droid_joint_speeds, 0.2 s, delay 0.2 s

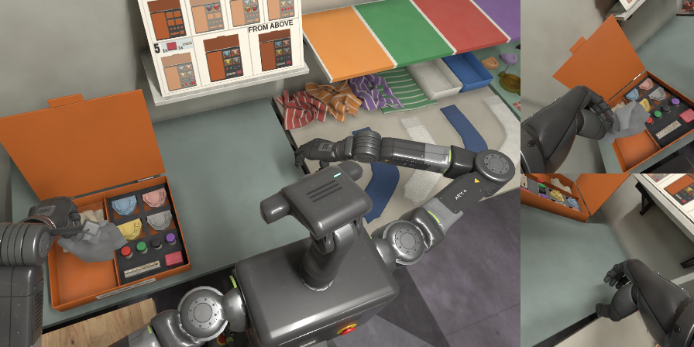R joints 106 78 -104 136 -103 45 -161, 374 -195 938, 8 8 -99, 71 70 11, 45, tips 15 17 125, 21 77 125, 4 77 125, -13 78 122, -28 79 109. L joints 101 104 -57 121 102 -88 13, 303 442 1114, 1 0 -100, -99 11 -1, 0, tips 15 -42 121, 20 -57 124, 4 -54 124, -12 -52 122, -28 -54 109. Torso joints 251. Base. Camera -114 215 1901, 46 -23 -86, -34 -94 7

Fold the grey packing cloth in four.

[0.00, 0.00, 0.00, 0.00, 0.00, 0.00, 0.00, 0.53, 0.000, 0.000, 0.000, 0.000, 0.000, 0.000, 0.000, 0.000, 0.000, 0.000, 0.000, 0.000, 0.000, 0.000, 0.000, -0.02, 0.21, -0.01, -0.14, -0.02, -0.02, -0.13, 1.00, 0.000, 0.000, 0.000, 0.000, 0.000, 0.000, 0.000, 0.000, 0.000, 0.000, 0.000, 0.000, 0.000, 0.000, 0.000, 0.000, 0.000, 0.000, 0.00]
